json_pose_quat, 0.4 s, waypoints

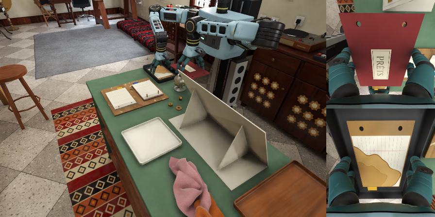R 360 -159 31, 0 0 -100, 100 4 0, 112, tips 19 -71 129, 19 71 129, -19 71 129, -19 -71 128. L 354 163 174, 0 0 -100, 100 4 0, 112, tips 18 70 128, 19 -69 129, -19 -69 129, -19 70 128. Base. Camera 890 887 621, -36 -70 -62, -89 46 0
{"right": {"position": [0.360, -0.159, 0.031], "rotation": [0.001, 0.692, 0.722, 0.000], "gripper": 0.112, "thumb": [0.019, -0.071, 0.129], "index": [0.019, 0.071, 0.129], "middle": [-0.019, 0.071, 0.129], "ring": [-0.019, -0.071, 0.128]}, "left": {"position": [0.354, 0.163, 0.174], "rotation": [0.001, -0.692, -0.721, 0.000], "gripper": 0.112, "thumb": [0.018, 0.070, 0.128], "index": [0.019, -0.069, 0.129], "middle": [-0.019, -0.069, 0.129], "ring": [-0.019, 0.070, 0.128]}, "base": [0.000, 0.000, 0.000]}

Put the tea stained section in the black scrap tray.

{"right": {"position": [0.360, -0.158, 0.086], "index": [0.019, 0.072, 0.128], "middle": [-0.019, 0.071, 0.128]}, "left": {"gripper": 0.108, "thumb": [0.018, 0.060, 0.131], "index": [0.019, -0.053, 0.134], "middle": [-0.019, -0.055, 0.134], "ring": [-0.019, 0.058, 0.132]}}
